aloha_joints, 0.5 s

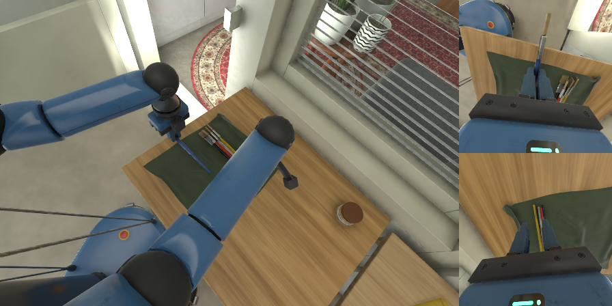R joints -13 18 73 -1 -83 -81, 562 -105 81, 13 2 -99, -99 -7 -13, 28. L joints -12 2 92 0 -94 -73, 437 136 67, 0 0 -100, 100 8 0, 10. Torso joints 785. Base. Camera 293 -200 679, 35 27 -90, 76 -65 9
[-0.216, 0.027, 1.607, 0.004, -1.635, -1.280, 0.11, -0.234, 0.314, 1.268, -0.017, -1.448, -1.410, 0.30, 0.785, 0.000, 0.000, 0.000]

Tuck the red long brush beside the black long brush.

[-0.249, 0.061, 1.573, -0.003, -1.612, -1.247, 0.00, -0.233, 0.315, 1.268, -0.016, -1.449, -1.411, 0.24, 0.785, 0.000, 0.000, 0.000]
